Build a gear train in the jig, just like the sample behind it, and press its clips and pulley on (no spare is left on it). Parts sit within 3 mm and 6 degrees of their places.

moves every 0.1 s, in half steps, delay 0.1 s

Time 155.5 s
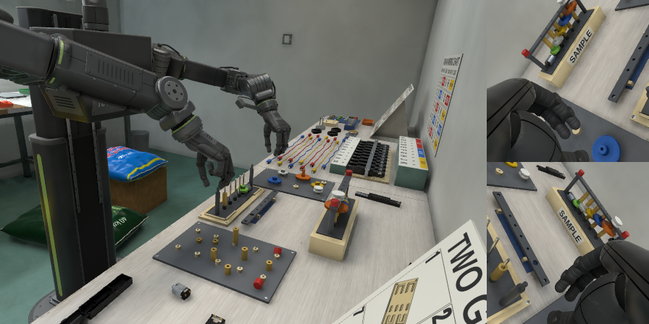C519 R489565405501600501600499502018t512524605i520555606m505555606r492534555l483532550e406497363 L528566475500600500436500576020t513477604i520444605m505445605r492467555l482467550e492525566

R477538432500508503500 L536518556500488500500
R480546435498508501500 L535526551500490500500
R481550447498506501500 L529534543
R486554461 L522542533
R490552473500504500500 L516542525
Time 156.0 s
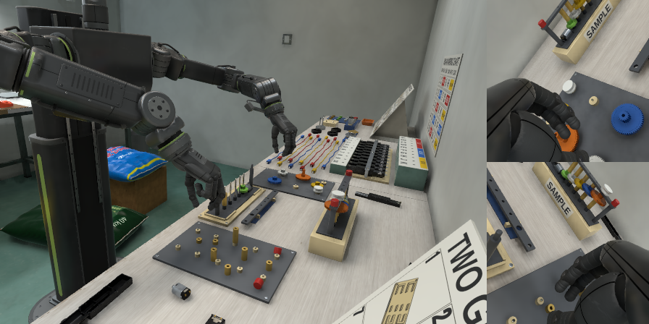C519 R485572392500600500600500496018t512524605i520555606m505555606r492534555l483532550e399501361 L535570486500600500430500571020t513477604i520444605m505445605r492467555l482467550e488524571

R494548485 L513536521
R494538492 L509528516
R495526496 L505518511
R496514498
R497506500
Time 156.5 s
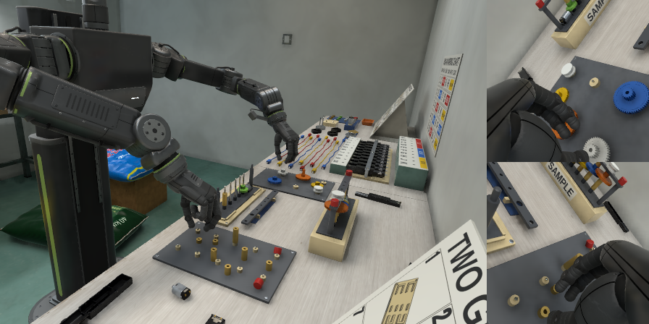C519 R484581388499600500600501495018t512524605i520555606m505555606r492534555l483532550e399505360 L538577490500600500430500571020t513477604i520444605m505445605r492467555l482467550e487526573

hold
R498500501
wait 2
R498502501 L497502500
R498504501 L496506501
R497508500 L496512501
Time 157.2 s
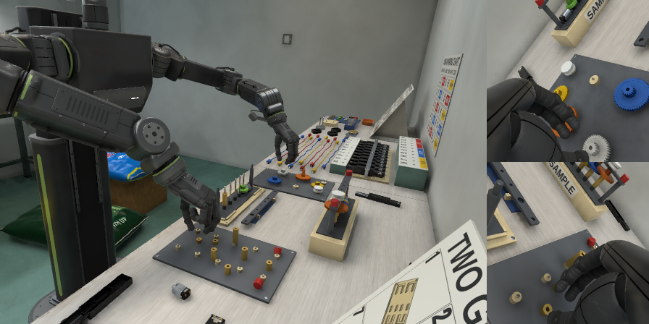C519 R484582388500600500600500495018t512524605i520555606m505555606r492534555l483532550e399506360 L538577490500600500430500571020t513477604i520444605m505445605r492467555l482467550e487526573

R497512500 L496518501
R497516500 L496522501500498500500
R498518501 L497524500
R498520501499500498500 L497526500
R498518501 L497524500
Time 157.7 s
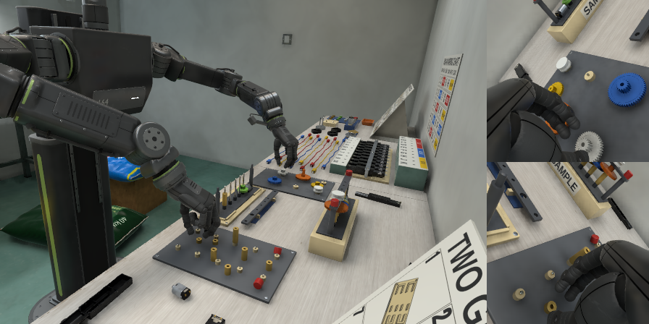C519 R484585388499600500600501495018t512524605i520555606m505555606r492534555l483532550e399507360 L538581490500600501429500571020t513477604i520444605m505445605r492467555l482467550e487527573

R497516500 L498520501
R497510500 L498514501
R499506498 L498508501
hold
hold
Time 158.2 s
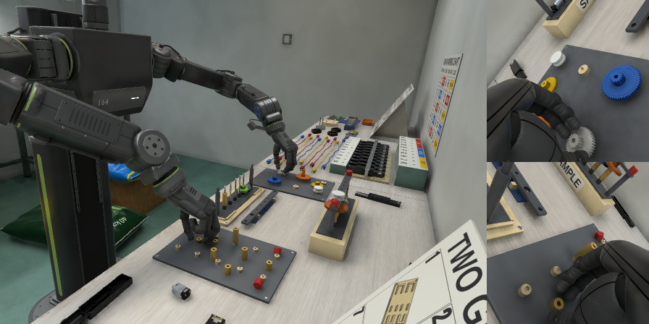C519 R484587388500600500600500495018t512524605i520555606m505555606r492534555l483532550e400509360 L538585490500600500429500570020t513477604i520444605m505445605r492467555l482467550e487529572

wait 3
R498500501
R498502501
R497502502
R497502502
R497502502
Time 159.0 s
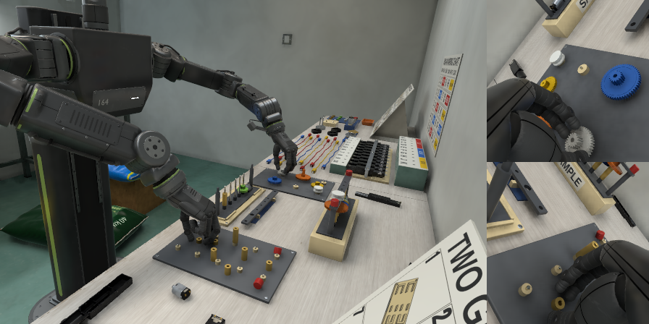C519 R484588388500600500600500495018t512524605i520555606m505555606r492534555l483532550e400509360 L538585490500600500429500570020t513477604i520444605m505445605r492467555l482467550e487529572

R498502501
hold
R498498501
Ri500499499
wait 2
Ri500501500
hold
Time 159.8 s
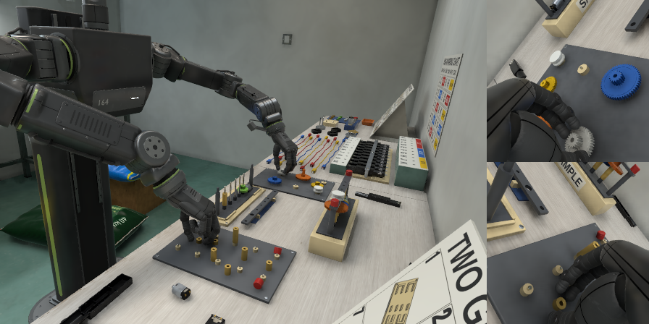C519 R484588388500600500600500495018t512524605i520554605m505555606r492534555l483532550e400509360 L538585490500600500429500570020t513477604i520444605m505445605r492467555l482467550e487529572

hold
R500500500
Rt500502500m500498500 L500498500t500499500m500501500
R498502501t500506500i500496501m500494500 Lt500496500i500504500m500505500
hold
Rt500506500i500495500m500494500 Lt500496500m500505500
Rt501507499i500493499m500494499 Lt500496500i500504500m500505500
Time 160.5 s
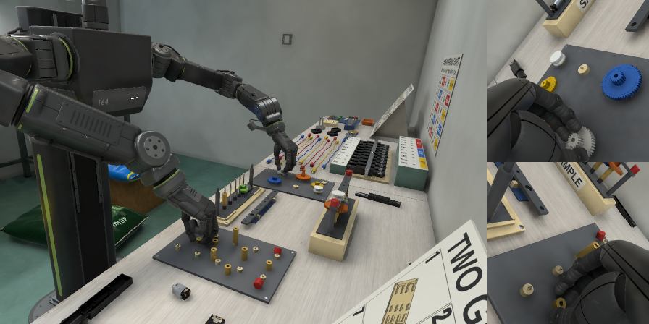C519 R484588388500600500600500495010t512528605i520552606m505549606r492534555l483532550e400509360 L538585490500600500429500570013t513474604i520447605m505449605r492467555l482467550e487529572

Rt501507499i500493499m500494499 Li500504500m500505500
Rt501502499m500499499 Lt500496500i500504500m500500499
Rt501506499i499499500m500498499 Lt499500500i499504500m500500499
Rt501510497i499498499m500496498r500500498l500501499 Lt500501500i499504500
Rl500500498 Lt500498500i499500500
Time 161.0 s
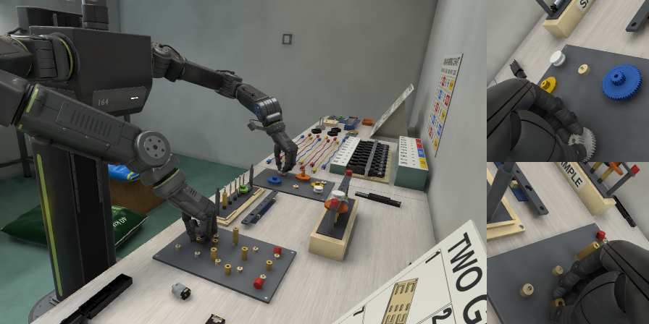C519 R484588388500600500600500495006t512529605i520547606m506547606r492534555l483532550e400509360 L538585490500600500429500570008t513472605i520452605m505451605r492467555l482467550e487529572

Rt501511497i499497499m499495498r500500497 Lt501493498i499502499m500503499r500500499
Rt501510497l500500498 Lt500494499i500501499r500500498l500500498
Li500503499r500500497
Ri499496498r500500498l500500498 Lm500503499
Ll500499498
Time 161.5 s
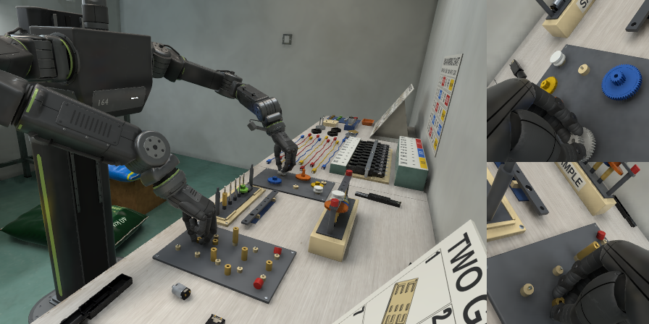C519 R484588388500600500600500495004t512531605i520548606m505547606r492534552l482533547e400509360 L538585490500600500429500570006t513470605i520452605m505451605r492467553l482467548e487529572

Lr500499498
R499500498r500501498l500501499 Lt500495498
R499498498 L498496501
R499496498 L500494500l500500499
R498492501 L500490500m500504498r499499499
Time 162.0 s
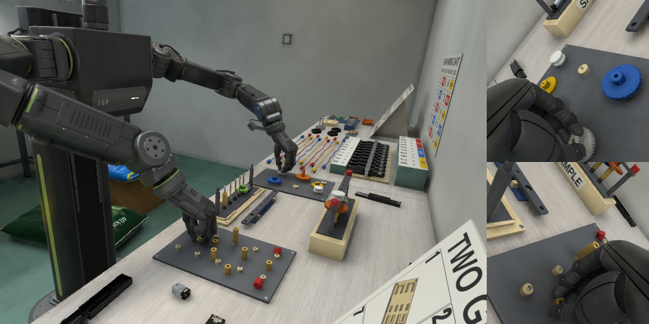C519 R484588388500600500600500495004t513531605i520548605m505547606r492534549l482534545e400509360 L538585490500600500429500570006t513470604i520453605m506451605r492466551l482466546e487529572

R497488502 L499486498
R497484502 L497482500
R496484501t500509497r499501500l500501499 L498482501t500494499
R497484500 L498482501
R497484500 L500482500
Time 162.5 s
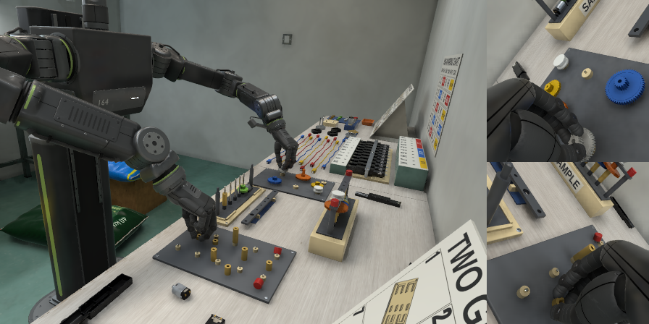C519 R484586388500600500600500495004t512531605i520548605m505547606r492535549l482534544e399508360 L538582490500600500429500570006t513471604i520453605m506451605r491465550l482466545e487528572

R498484501 L498484501
R498486501 L498486501
R498490501 L497490502
L498492501
hold
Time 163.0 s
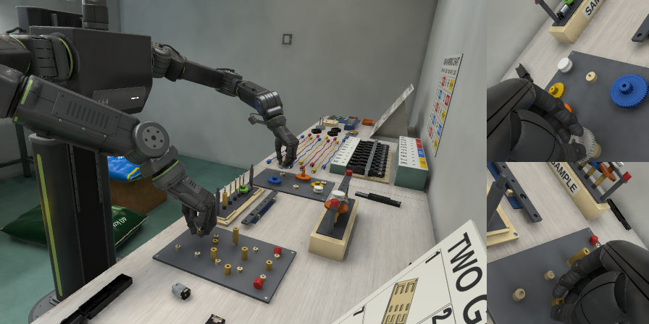C519 R484584388500600500600500495004t512531605i520548605m505547606r491535549l482535544e399507360 L538580490500600500429500570006t513470605i520453605m506451605r491465550l482466545e487527573

hold
hold
R498494501t499508498 L497498500
R500490503 L494496499
R501482504500498500500 L493492498500502500500t501493498r500500499l500499499
R503474508 L492488496
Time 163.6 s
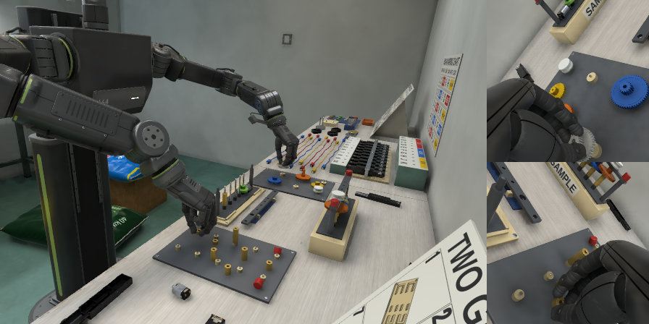C519 R484583388500600500600500495004t511531605i520548605m505547606r491535549l482535544e399507360 L538580490500600500429500570006t513470605i520453605m506451605r491465550l482466545e487527573

R504464512 L492484493500504500500
R506454515500498500500 L491480492500504500500
R509444518500496500500 L490476490500506500500
R512438523 L489474488500508500500
R514436529500496500500 L486470488500508500500
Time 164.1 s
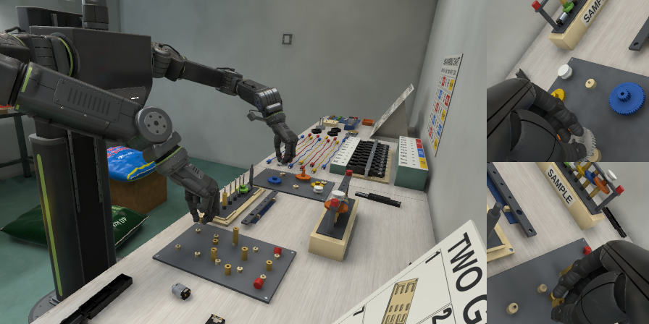C519 R485576390500600500600500496004t511531605i520547605m505547606r491535549l482535544e399504360 L537577488500600501431500572006t513470605i520453605m506451605r491465549l481465544e487527572

R517442537500496500500 L485468486500508500500
R518454549500496500500e531472512 L484466485500508500500
R519470560501496502500t501509497 L484466485500508500500
R521484569500496500500 L484470485500508500500
R523492575500496500500 L484472482500508500500
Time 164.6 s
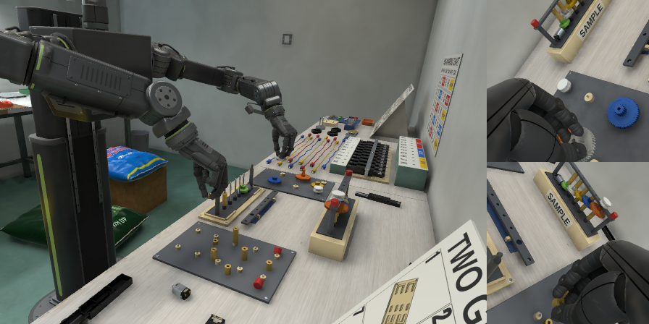C519 R488566398500600500600500499004t511531605i520547605m505547606r491535549l482535544e403498362 L534571486500600501435500576006t513470605i520453605m506451605r491465549l481465544e488525572

R524498579502496499500 L480476480500508500500
R524500579502496499500 L478480477500508500500
R525502578502496499500 L475484476500508500500
R527500577500496500500 L474488475500508500500
R527500577500494500500 L471488474500508500500
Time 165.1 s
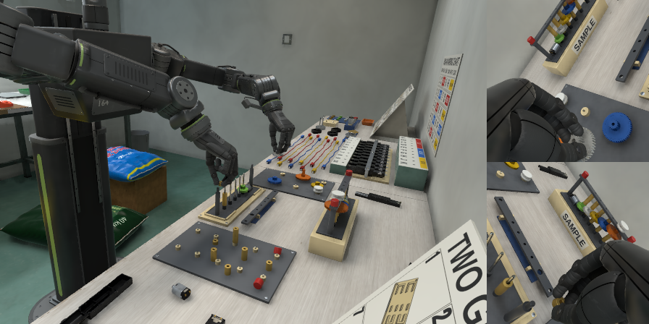C519 R493566412500600500600500501004t511531605i520548605m505547606r491535549l482535544e414498366 L531567482500600501439500579006t513470605i520453605m506451605r491465549l481465544e489525570

R527500577 L470490473
R526498580e562496541 L470490473499506498500
R526498580500496497500 L470490473500508500500e510498483
R522502578 L471490474500508500500e508496484
R522506573 L474490475500508500500
